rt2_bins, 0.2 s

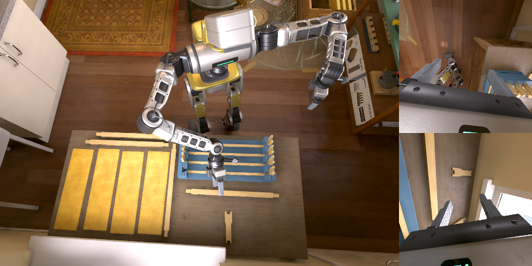R 591 -186 170, 74 -16 -65, 67 11 73, 65. L 329 360 251, 0 0 -100, 87 -50 0, 110. Base. Camera 701 -254 1293, -33 6 -94, 29 96 -5

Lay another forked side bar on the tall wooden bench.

0 97 119 148 117 144 150 186 128 128 128 128 128 128 0 128 128 128
